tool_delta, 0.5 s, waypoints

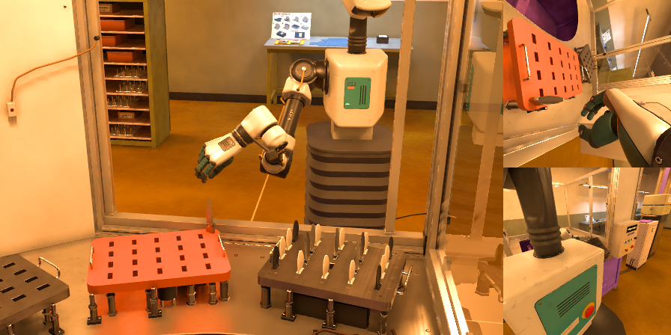R -126 629 1621, -46 82 34, -68 -9 -72, 17, tips 16 32 123, 23 64 125, 6 64 124, -10 40 64, -21 39 58. Base. Camera 879, 0 35 94, 100 0 0

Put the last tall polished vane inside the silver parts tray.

R534531478518533516509t499494502i500504501m500503501r500500502l500500501 B500500500
